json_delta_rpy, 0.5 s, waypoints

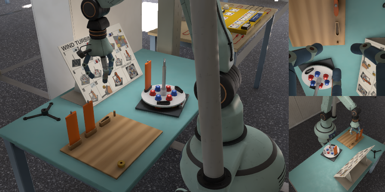R 395 19 226, 0 0 -100, 82 -57 0, 56, tips 0 -36 147, 31 18 147, -31 18 146. Base. Camera -242 794 713, 44 -75 -50, -86 -50 0

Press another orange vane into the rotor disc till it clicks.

{"arm": {"position": {"x": 4.7, "y": 31.7, "z": -15.0}, "rotation": {"roll": 0.3, "pitch": -0.2, "yaw": 11.3}, "thumb": {"thumb_x": 0.0, "thumb_y": 0.9, "thumb_z": 0.0}, "index": {"index_x": -0.4, "index_y": -0.6, "index_z": 0.0}, "middle": {"middle_x": 0.8, "middle_y": -0.3, "middle_z": 0.4}}, "base": {"forward": -0.1, "left": 0.0, "turn_left": 0.0}}
